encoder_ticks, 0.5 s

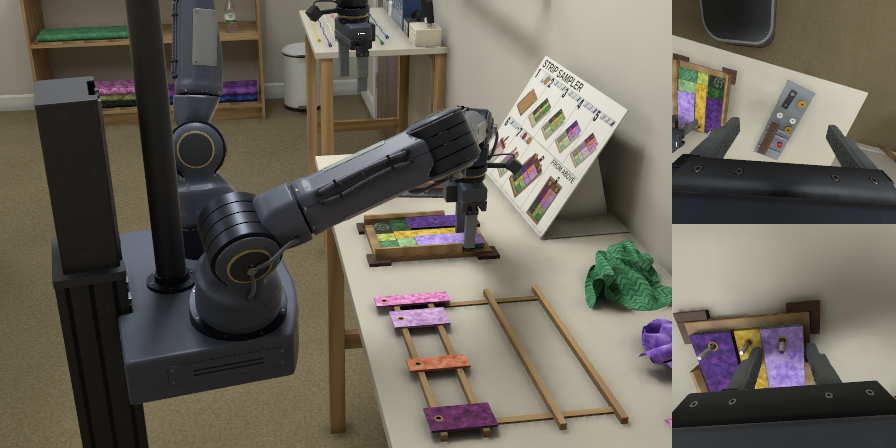R joints -3 69 44 69 -61 76 -114, 547 24 883, 0 0 -100, -18 -98 0, 56. L joints -11 8 -18 84 -17 85 -6, 421 340 1127, 0 0 -100, 0 100 0, 110. Torso joints 508. Base. Camera -131 -1337 1629, 26 86 -43, 95 -30 -1
2011,2829,2544,2830,1357,2918,753,56,1927,2144,1845,3006,1850,3020,1981,110,508,0,0,2048

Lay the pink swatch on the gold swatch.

1996,2777,2558,2821,1395,2967,769,41,1927,2144,1846,3007,1850,3020,1981,110,508,0,0,2048
